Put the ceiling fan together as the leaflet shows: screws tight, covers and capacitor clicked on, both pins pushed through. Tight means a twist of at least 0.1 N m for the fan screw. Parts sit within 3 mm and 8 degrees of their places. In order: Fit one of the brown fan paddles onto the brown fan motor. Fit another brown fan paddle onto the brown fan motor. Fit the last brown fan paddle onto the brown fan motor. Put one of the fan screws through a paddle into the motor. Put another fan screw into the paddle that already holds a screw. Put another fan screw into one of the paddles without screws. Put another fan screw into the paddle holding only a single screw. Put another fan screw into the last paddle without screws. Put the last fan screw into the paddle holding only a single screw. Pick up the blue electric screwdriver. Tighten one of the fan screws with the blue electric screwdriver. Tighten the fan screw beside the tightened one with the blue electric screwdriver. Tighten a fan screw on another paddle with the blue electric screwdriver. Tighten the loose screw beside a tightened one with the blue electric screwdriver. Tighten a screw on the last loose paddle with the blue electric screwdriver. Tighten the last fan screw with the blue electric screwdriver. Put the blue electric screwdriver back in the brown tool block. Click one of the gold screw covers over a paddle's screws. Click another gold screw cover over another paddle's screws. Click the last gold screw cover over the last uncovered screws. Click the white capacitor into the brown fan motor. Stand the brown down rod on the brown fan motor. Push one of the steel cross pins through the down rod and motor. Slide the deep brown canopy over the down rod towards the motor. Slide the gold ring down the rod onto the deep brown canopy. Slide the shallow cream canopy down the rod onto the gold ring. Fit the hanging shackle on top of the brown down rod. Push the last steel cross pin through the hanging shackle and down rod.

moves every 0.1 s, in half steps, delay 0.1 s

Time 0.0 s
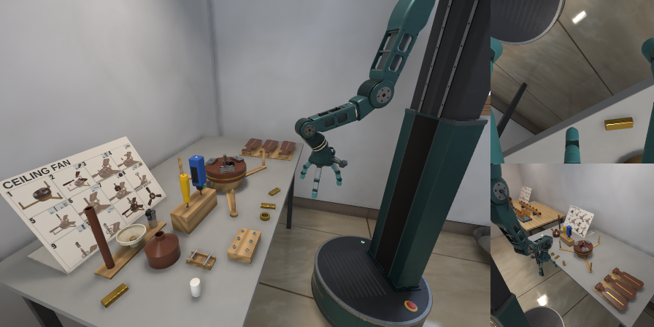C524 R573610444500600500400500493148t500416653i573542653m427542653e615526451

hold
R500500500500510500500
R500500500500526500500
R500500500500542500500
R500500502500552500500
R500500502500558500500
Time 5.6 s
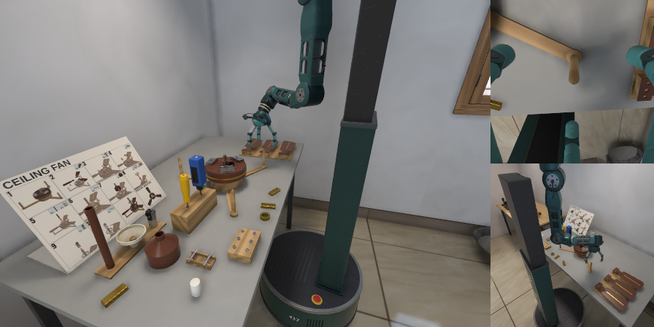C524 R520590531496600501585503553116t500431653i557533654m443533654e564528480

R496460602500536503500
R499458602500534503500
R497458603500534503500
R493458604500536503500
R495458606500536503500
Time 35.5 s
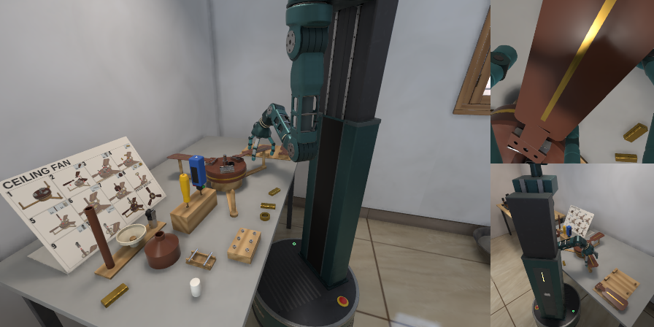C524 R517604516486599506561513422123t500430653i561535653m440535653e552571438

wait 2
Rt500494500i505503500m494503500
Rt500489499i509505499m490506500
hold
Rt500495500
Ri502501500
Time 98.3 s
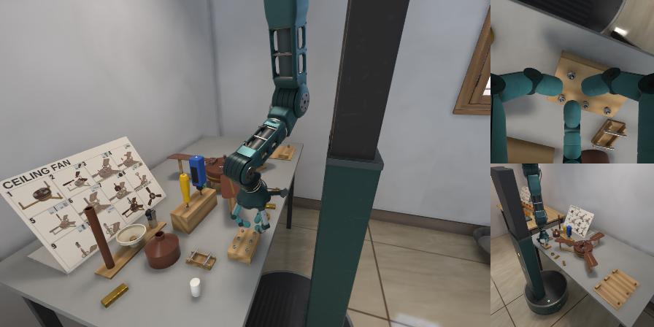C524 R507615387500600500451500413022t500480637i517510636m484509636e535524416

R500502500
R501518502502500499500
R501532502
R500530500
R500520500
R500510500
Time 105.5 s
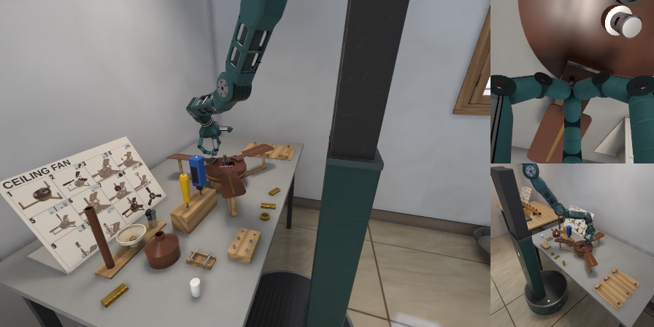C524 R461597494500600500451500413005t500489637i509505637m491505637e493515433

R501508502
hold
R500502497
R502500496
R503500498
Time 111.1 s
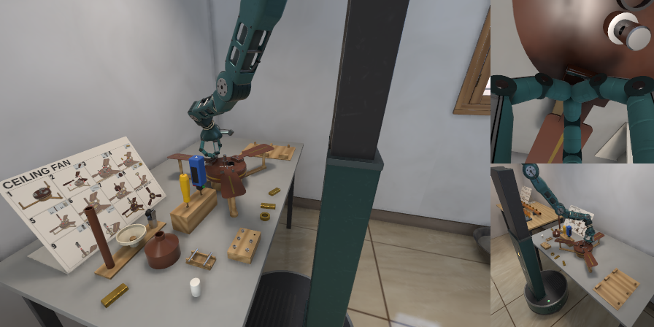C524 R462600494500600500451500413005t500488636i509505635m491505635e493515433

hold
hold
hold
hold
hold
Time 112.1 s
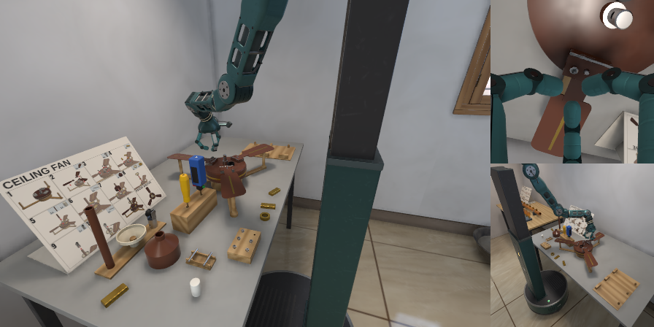C524 R459585494499600502451501413022t500481637i517510636m483510636e496517429

R448444434499502516500
R437472415498500517500
R432488409496500518500
R437494405496502518500
R443492403494502519500
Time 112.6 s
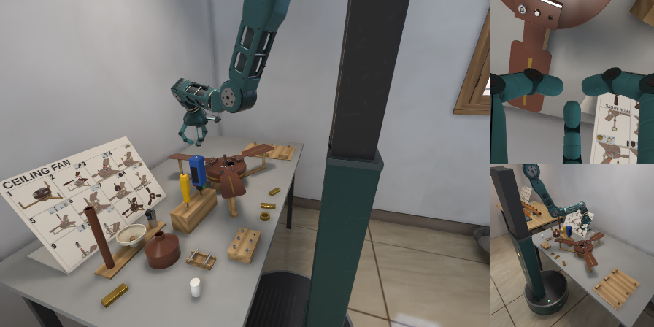C524 R443577473484599501450493414022t500481637i517510636m483510636e498521418

R453494400494500519500
R461496397492500519500
R468498394492502519500
R472498389490502517500
R481498387489502516500
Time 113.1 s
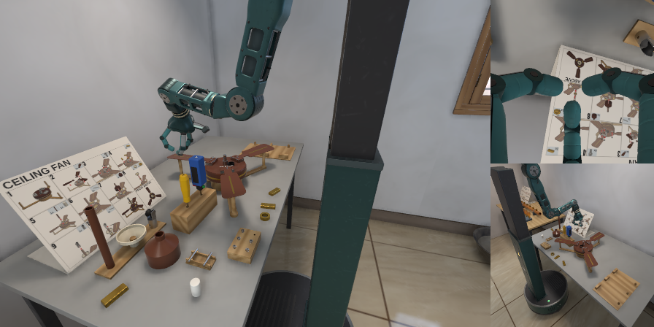C524 R433576445468595496451480415022t500481637i517510636m483510636e504524408

R488498387488502514500
R500498386488502514500
R508498387487502512500
R515498386486502511500
R523498386484502509500
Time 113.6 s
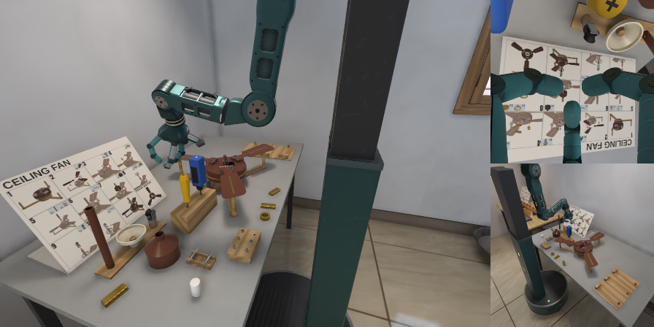C524 R433575415457589488452466419022t500481637i517510636m483510636e514526401

R534502392485504506500
R544508402485504504500
R557512405486504501500
R566516411488506497500
R577524426490506493500
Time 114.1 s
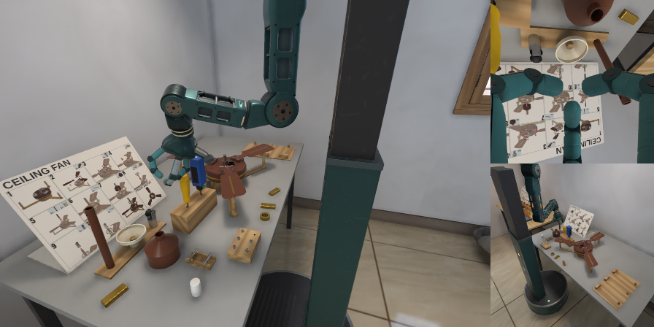C524 R445577389454587480449456426022t500481637i517510636m483510636e527527402

R584536442490508487500
R589550462496508481500
R589562476501508477500
R582570494507508475500
R577576510510508473500
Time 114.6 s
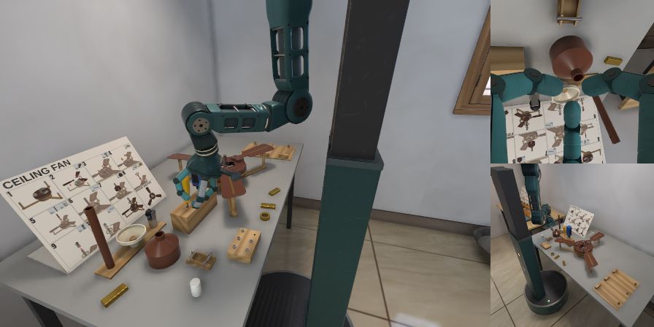C524 R468590380467593483437465431022t500481637i517510636m483510636e535526407

R573576525511506472500
R575574531511506472500
R575568534513508470500
R571560532513508473500
R552542523508506481500
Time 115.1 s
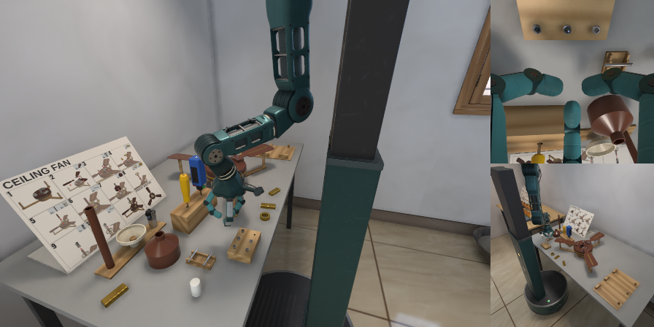C524 R488609388490599495426489433022t500481637i517510636m483510636e535525407

R534524515506502488500
R523514511504502492500
R521512512504502492500
R521512512504502492500
R517512510502502493500
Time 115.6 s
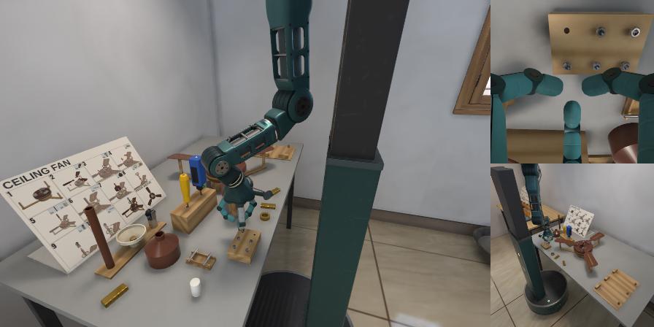C524 R496614391499600499424498435022t500481637i517510636m483510636e535526407

R512508506502500496500
R504502502
hold
hold
R500516497
R502532496
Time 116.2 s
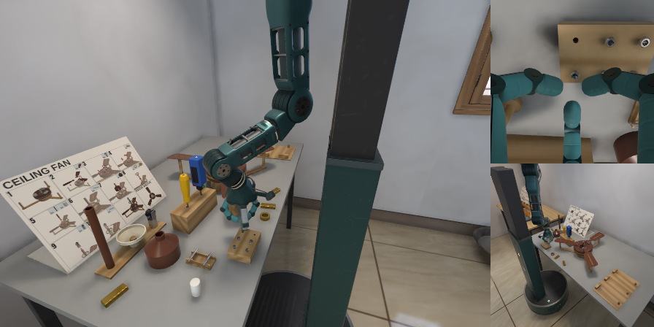C524 R497615392500600500424500435022t500481637i517510636m483510636e534526407

R502532496
R500522497
R499510498
hold
hold
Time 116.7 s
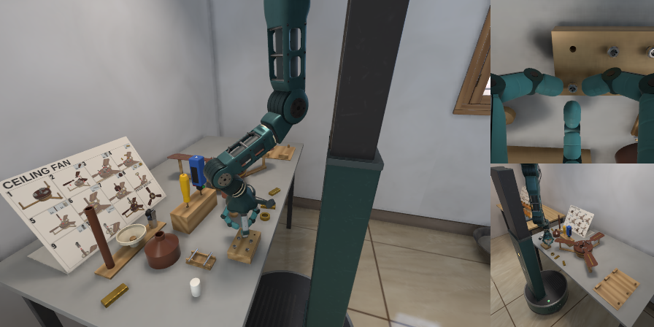C524 R497621391500600500424500434022t500481637i517510636m483510636e532526406

R503504500t500504500i498499500m502499500
R502506499t500506500i496498500m504498500
hold
R500502500t500504500i496498500m504498500
Rt500504500i496498500m504498500
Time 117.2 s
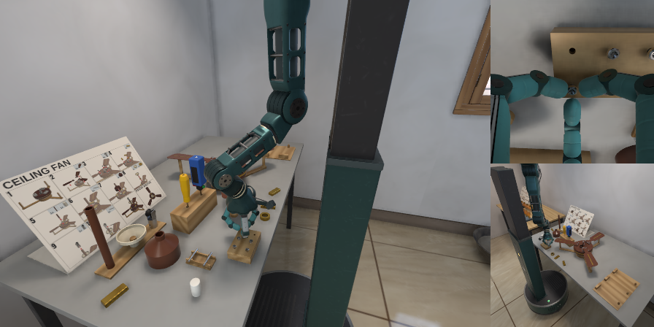C524 R498622391500600500424500435013t500487637i514508636m487508636e531526405

Rt500504500i496498500m504498500
Rt500504500i496497500m504498500
Rt500505500i496497500m504498500
Rt500500499i499500499m501500499
Rt500502498i496498497m503498497
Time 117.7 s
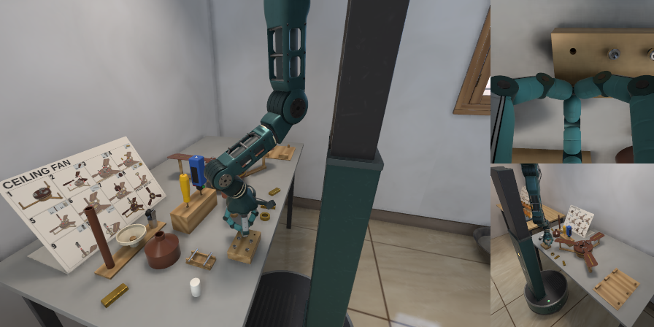C524 R498622391500600500424500435005t500491637i510506637m490506637e531526405

R500500500t500503497i495497496m505497496
R500492500i495497496m505497496
R499482498498500501500i494497496m506497496
R487466492496500505500t500504497i494497495m506496495
R469454485494498509500
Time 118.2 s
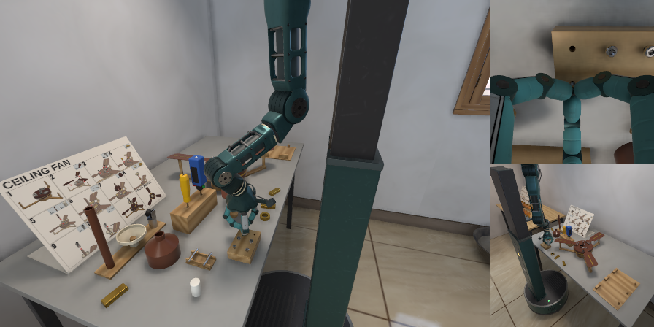C524 R497618390499600499424498434005t500491636i510506637m490506636e533526407

R445444476490496517500
R429440468488494524500
R424434464486492528500
R428428464486490528500
R428426466485490526500
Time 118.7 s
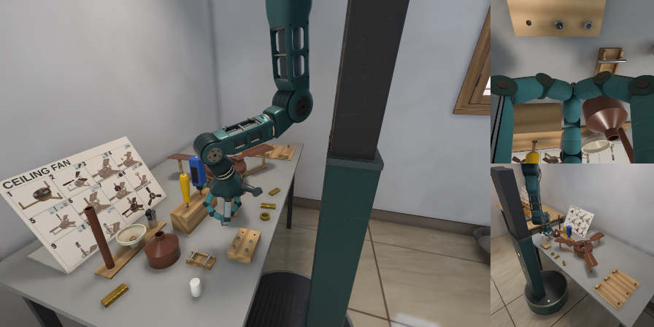C524 R479602382479597488431477431005t500491636i510506636m490506636e535525408

R425426469483488528500
R419424478483486528500
R417424489487482527500
R414430504491478524500
R411438521494474522500
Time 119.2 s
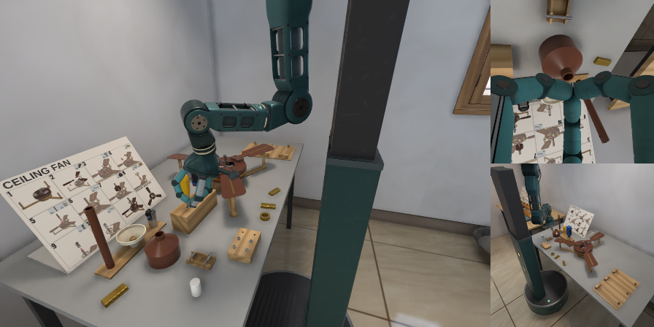C524 R458582377461588471450454427005t500491636i510506636m490506636e533526405

R413452544500472520500
R420466567506470518500
R433480585511470512500
R446492595516470508500
R459498603518474504500
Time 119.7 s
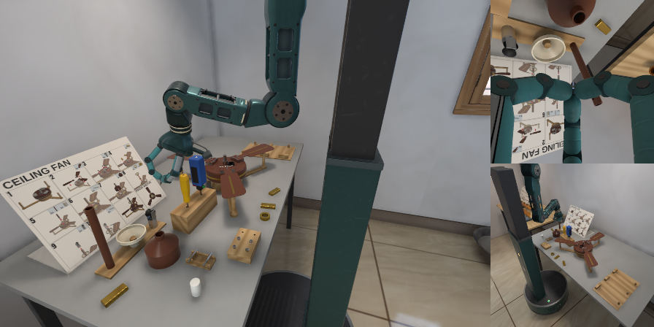C524 R438573395459584464477453415005t500491636i510506636m490506636e523527401

R471502609518476501500
R482502610522478499500
R489504613522480496500
R498504611522482493500
R504504609521482492500
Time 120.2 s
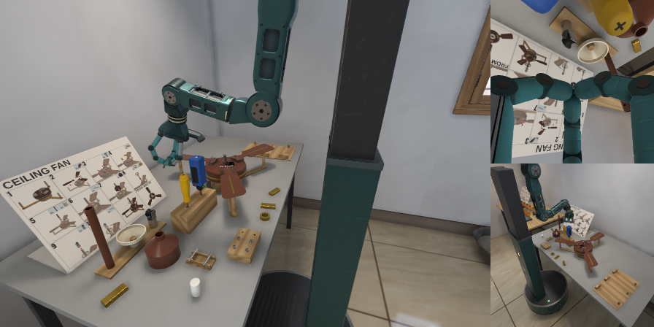C524 R434574424467590472495469405005t500491636i510506636m490506636e514526403

R516506608520484490500
R524508609520486490500
R533510608520486487500
R536512605519486486500
R540510605519488486500
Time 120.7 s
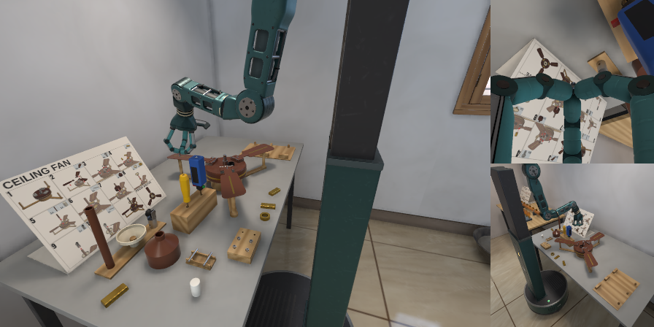C524 R440576453480597484506485401005t500491636i510506636m490506636e508525410

R544508602518488484500
R547512600518490484500
R550520595515490484500
R554536587515490484500
R552550573514492485500
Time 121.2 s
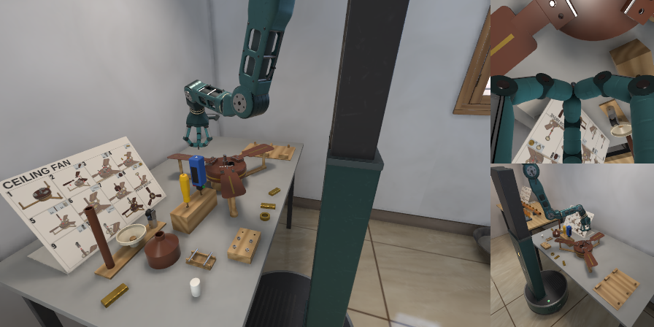C524 R454581479495600496515497401005t500491636i510506636m490506636e506523417

R536560545507494490500
R519560518504496495500
R507550502
R500534497
R500516497
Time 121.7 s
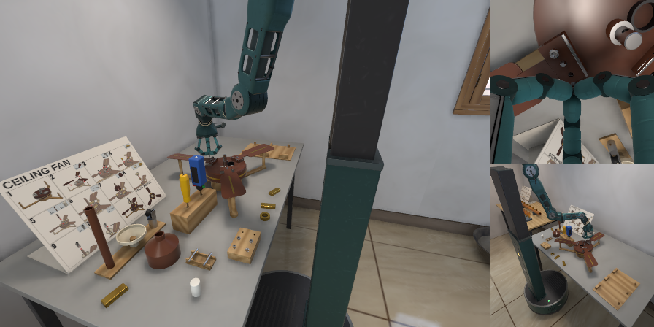C524 R459594485501600500518499402005t500491636i510506636m490506636e505523420

hold
hold
hold
R496506501
R494512502
R494516502
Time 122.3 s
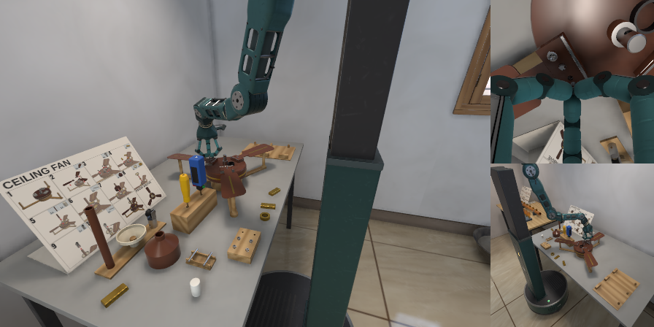C524 R459596485500600500518500402005t500491636i510506636m490506636e504522421

R498516501
R500510503
hold
R500500500
R502500496
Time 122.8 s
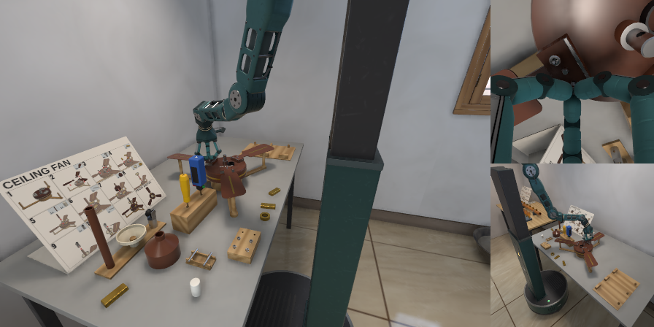C524 R458598486500600500518500402005t500491636i510506636m490506636e504522421

R503500498
R502502503t500503498m507496494
R499502506
R497502502
R496502498
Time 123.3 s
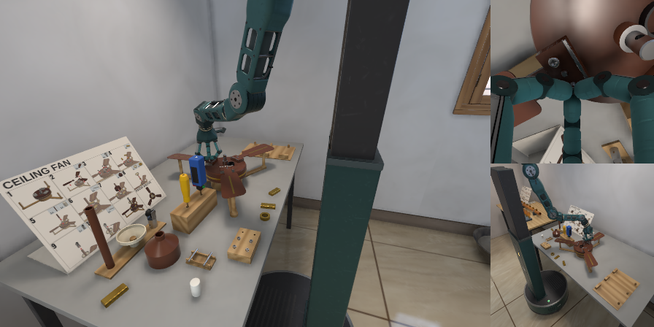C524 R458599486500600500518500402005t500491636i510506636m490506636e504522422

R498502494
R501500494
R505500496
R502502499
hold
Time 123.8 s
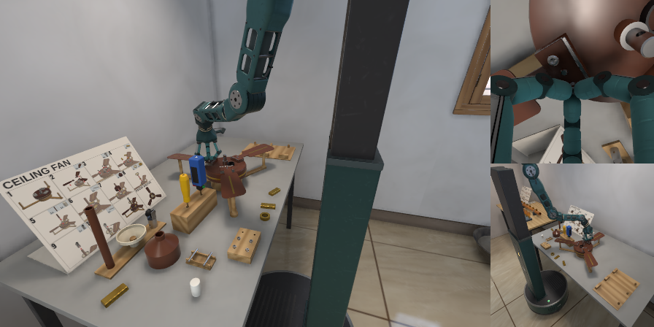C524 R459599485500600500518500402005t500490636i510506636m490506636e504522421

R498504501
R497504500
hold
R499504498
hold
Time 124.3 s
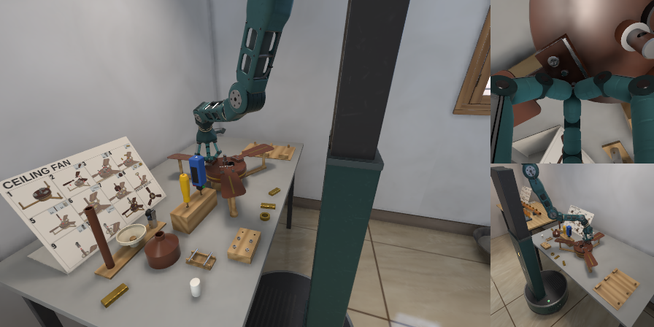C524 R458599486500600500518500402005t500490637i510506636m491505636e504522422

hold
R499498498
R499492498
R498482501
R501476502
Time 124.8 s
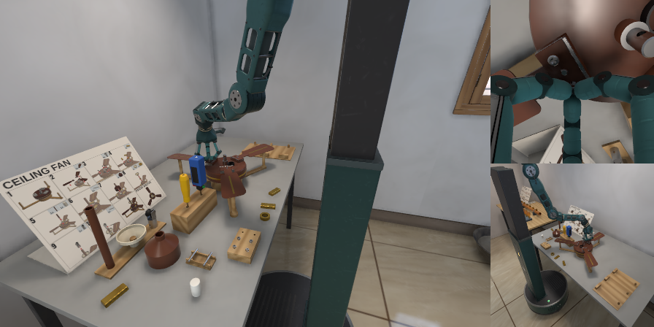C524 R458598486500600500518500402005t500490637i510506636m491505636e504522421

R501482502
hold
hold
Rt500504497i494497497m506497496
R500502500
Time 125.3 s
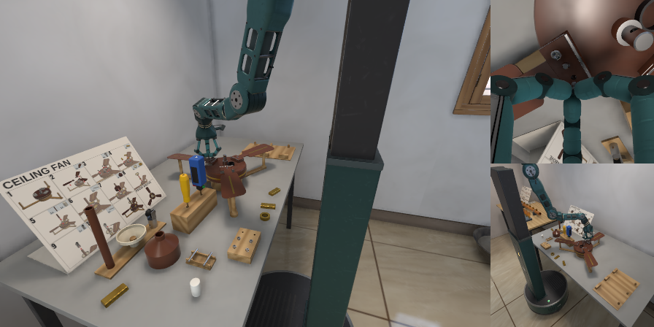C524 R458595486500600500518500402005t500490637i510506636m491505636e504522421

R499508498
R499514498
R500514500
R500512503
R501508502
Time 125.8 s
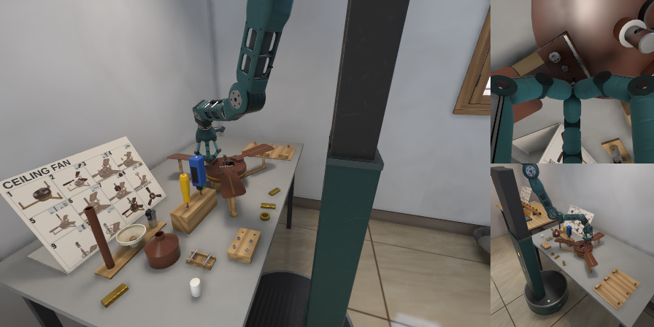C524 R458598486500600500518500402005t500490637i510506637m491505636e504522422

R501504502
hold
R500500503
R497500500
R496500498
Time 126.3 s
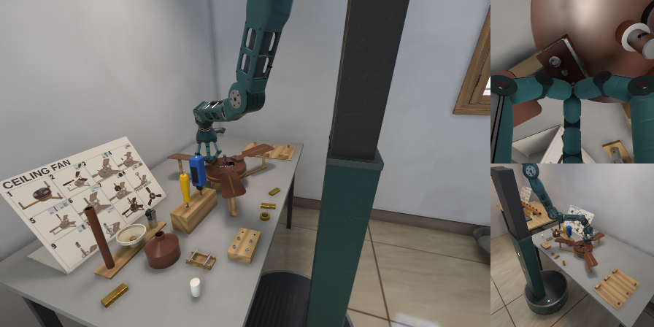C524 R458599486500600500518500402005t500490637i510506637m491505636e503522422

R498500494
R501500494
R503500498
R504502502
R500504503
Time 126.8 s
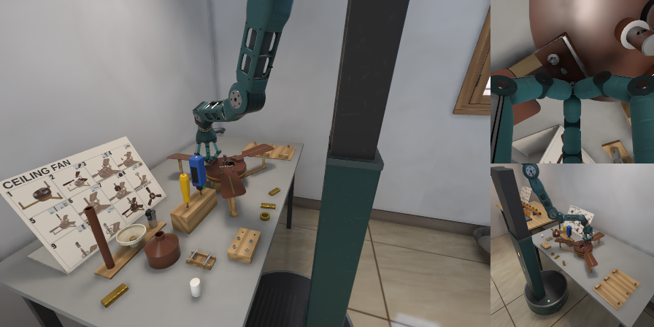C524 R458599485500600500518500402005t500490637i510506637m491505636e504522421

R496502501
R495502496t500505497i494497495m505497497
R496502495
hold
R497502500
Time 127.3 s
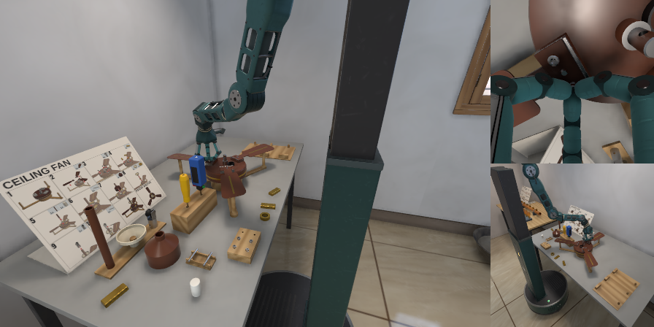C524 R458599485500600500518500402003t500490637i511506637m494503634e503522422

hold
R497502500
hold
hold
Rt500502498i496498497m501499499
Rt500499500i499500500m501500500
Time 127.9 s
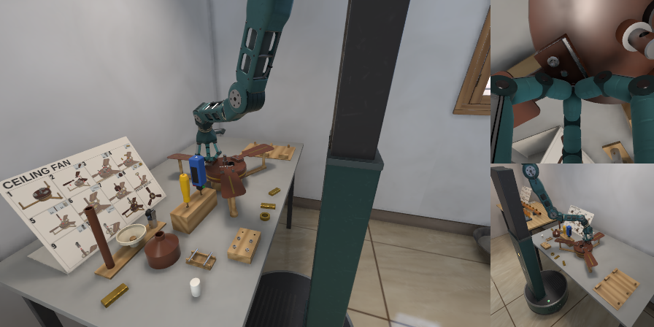C524 R458600486500600500518500402003t500490637i511506637m494503634e503522422

Ri501500500m499501500
Rt500498500i502501500m498501500
Rt500497500i502501500m497502500
R500500500t500497500i503502500m497502500
Rt500493500i506504500m492504501
Ri504503500m493504502
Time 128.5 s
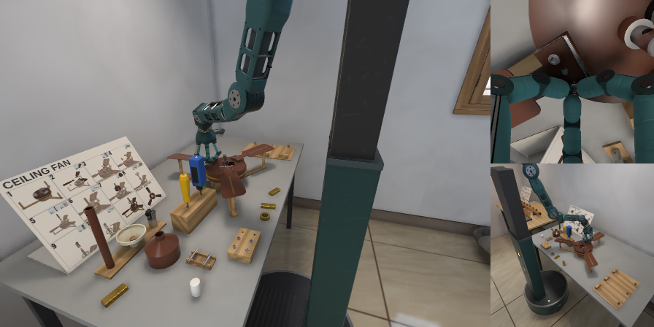C524 R457600485500600500518500402010t500486637i514508637m491505634e503522422

Rm494504502
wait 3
Ri500500499
hold
hold
R497474502
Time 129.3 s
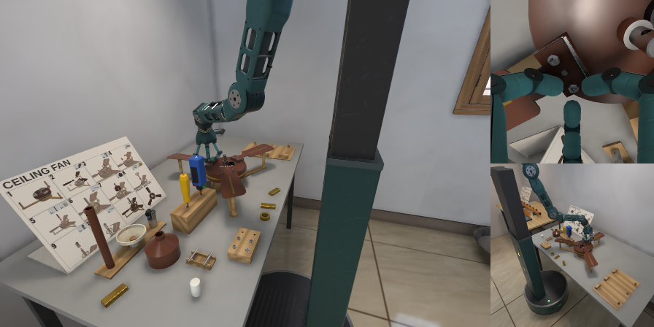C524 R458600485500600500518500402022t500481637i517510636m484509636e503522422

R495446506
R491416504501502502500
R488402497
R475408469495502504500
R462426439490500507500
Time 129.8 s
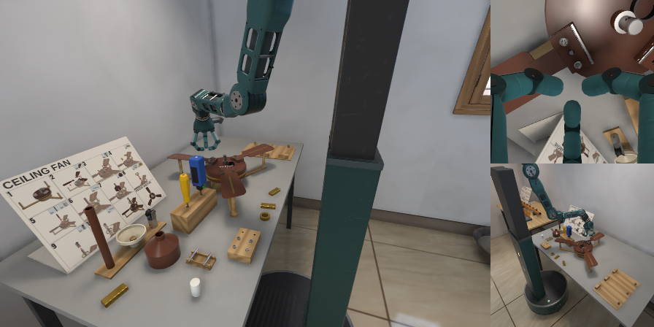C524 R455582485499600501517501401022t500481637i517510636m484509636e504523419

R451452417487500510500
R446472411487498510500
R447488405486498508500
R452496401486500508500
R458498397484500509500
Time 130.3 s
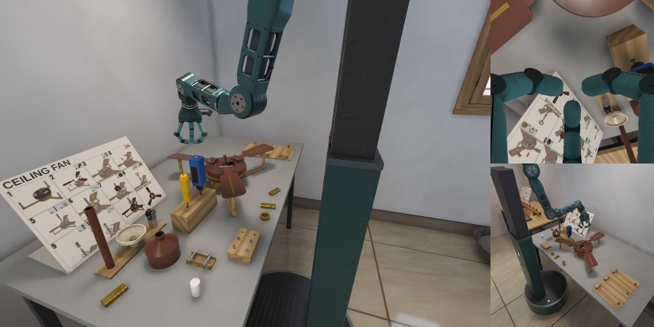C524 R442572463491599491518492402022t500481637i517510636m484509636e504524413

R464498392484500509500
R473498393485500506500
R480500393485500506500
R486502394484502505500
R490502390485502504500
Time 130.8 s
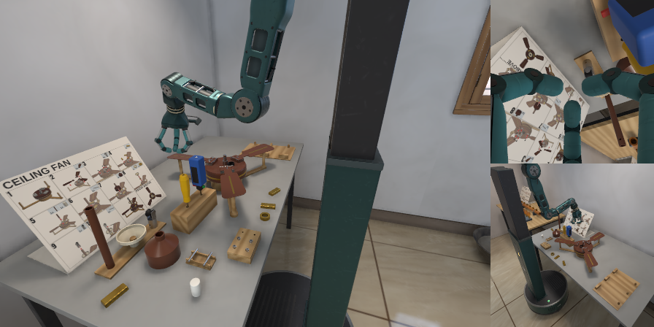C524 R435572435485596478518481404022t500481637i517510636m484509636e508525406

R496506388485502504500
R503512386486502501500
R511514384486502501500
R519514384486502501500
R529514389486504498500
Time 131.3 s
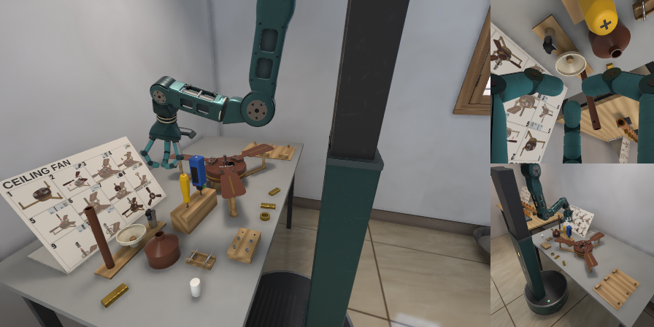C524 R435574405482593468517470406022t500481637i517510636m484509636e514526401

R536514391488504497500
R544514395489504496500
R552516396489504496500
R560516403491506494500
R566516411492506493500
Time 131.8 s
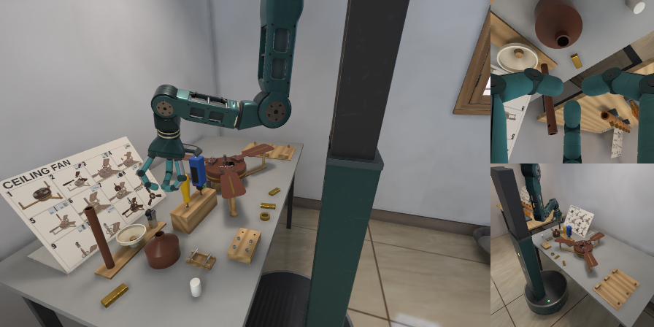C524 R446578377483590460512461408022t500481637i517510636m484509636e522527400

R575518420495506494500
R582520426497508492500
R591524442501508492500
R597530456506508491500
R598538474508508491500
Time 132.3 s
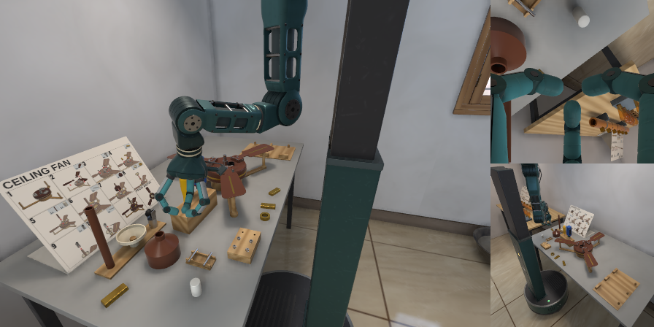C524 R468583358486591461503461408022t500481637i517510636m484509636e529526406

R597544493514510492500
R589556516518510491500
R579566536523508491500
R566574555524508489500
R555574564526508488500
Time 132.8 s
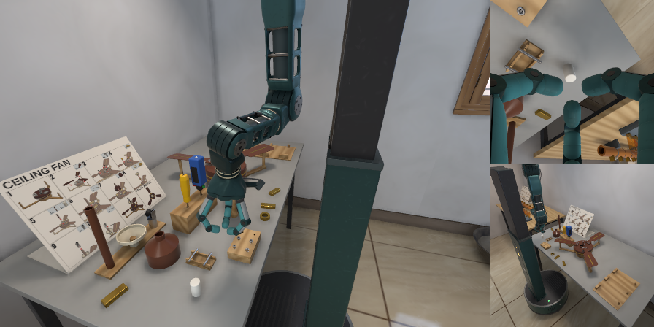C524 R491598361489597477492476403022t500481637i517510636m484509636e530526413

R547570567525508487500
R541560565523508488500
R531542549517506490500
R523524528510502493500
R515514516506502495500
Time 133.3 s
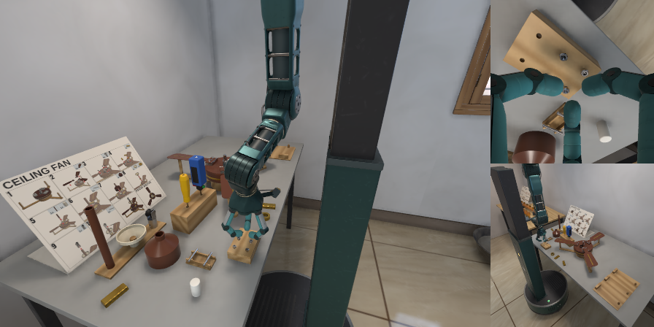C524 R502613377498600496484496401022t500481637i517510636m484509636e529526413

R512510516508502497500
R508506511
hold
hold
hold
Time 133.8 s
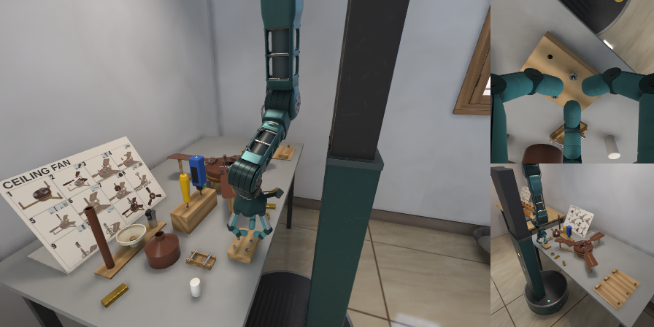C524 R504615380500600500484500401022t500481637i517510636m484509636e529526413

R499518498
R502532499499500498500
R502534499
R501524502
R500512500
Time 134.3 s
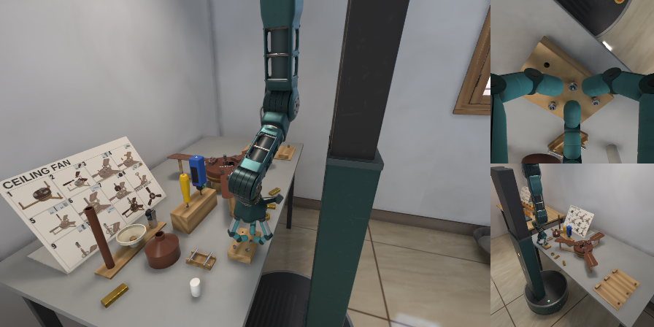C524 R504621379500600500484500401022t500481637i517510636m484509636e528526410

hold
hold
hold
R500502500t500505499i496498500m504498500
R500506500
Rt500505500i496498500m504498500
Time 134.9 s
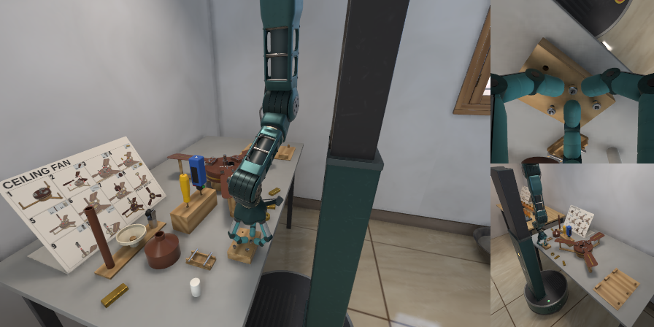C524 R504622379500600500484500401016t500484636i515509636m486508636e527526409

Rt500504500i496498500m504498500
Rt500504500i496498500m504498500
Rt500504500i496498500m504498500
Rt500504500i496498500m504498500
Rt500504500i496498500m504498500
